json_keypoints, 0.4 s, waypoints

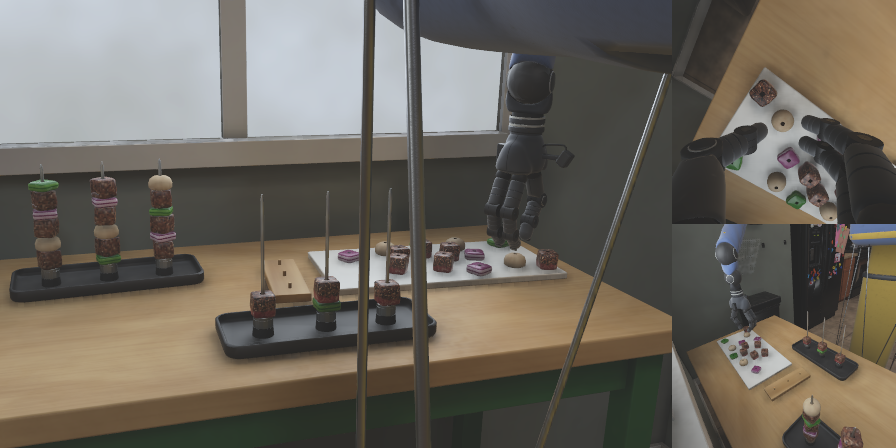R 756 -432 74, 0 1 -100, -41 91 1, 42, tips 0 -33 177, 15 32 178, -15 31 178. Camera -246 346 414, 89 -38 -26, -39 -92 2
{"arm": {"points": [756.4, -433.3, 193.8, 769.0, -460.8, 73.6, 743.7, -404.1, 74.0], "thumb": [0.0, -33.0, 176.6], "index": [15.2, 32.0, 178.4], "middle": [-15.2, 31.4, 178.4]}}

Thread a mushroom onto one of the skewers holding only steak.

{"arm": {"points": [757.1, -434.6, 157.0, 769.8, -462.3, 36.8, 744.4, -405.4, 37.2], "thumb": [0.0, -32.2, 176.9], "index": [15.2, 31.3, 178.3], "middle": [-15.2, 31.1, 178.4]}}
